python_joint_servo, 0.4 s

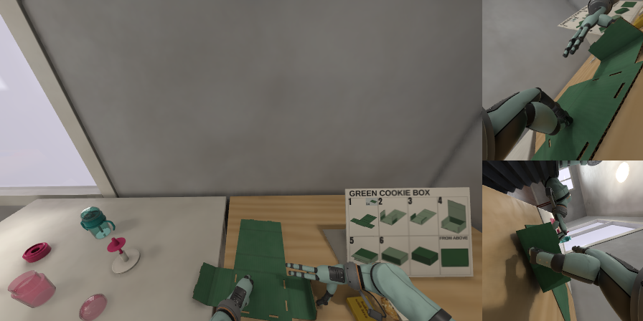R joints 21 47 -26 97 124 -57 -83, 459 -162 804, 39 44 -81, -11 90 43, 81, tips 78 27 78, 22 120 82, 3 129 85. L joints -4 3 -33 114 -9 -42 28, 413 23 773, 47 -17 -86, -81 30 -50, 0, tips 10 -40 102, 17 -38 104, 4 -41 105. Torso joints 231. Base. Camera 158 10 1383, 87 11 -48, 12 -99 -2
right.servo_j([0.369, 0.824, -0.454, 1.694, 2.166, -0.993, -1.442])
right.gripper.move(0.081)
right.move_thumb(0.078, 0.027, 0.078)
right.move_index(0.022, 0.120, 0.082)
right.move_middle(0.003, 0.129, 0.085)
left.servo_j([-0.076, 0.054, -0.570, 1.992, -0.161, -0.737, 0.493])
left.gripper.move(0.000)
left.move_thumb(0.010, -0.040, 0.102)
left.move_index(0.017, -0.038, 0.104)
left.move_middle(0.004, -0.041, 0.105)
torso.move(0.231)
base.move(0.000, 0.000, 0.000)

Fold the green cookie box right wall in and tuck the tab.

right.servo_j([0.289, 0.742, -0.385, 1.715, 2.085, -0.943, -1.669])
right.move_thumb(0.078, 0.027, 0.077)
right.move_index(0.022, 0.120, 0.081)
left.servo_j([-0.073, 0.055, -0.567, 1.977, -0.161, -0.731, 0.494])
left.move_thumb(0.013, -0.041, 0.102)
left.move_index(0.017, -0.036, 0.103)
left.move_middle(0.004, -0.037, 0.104)
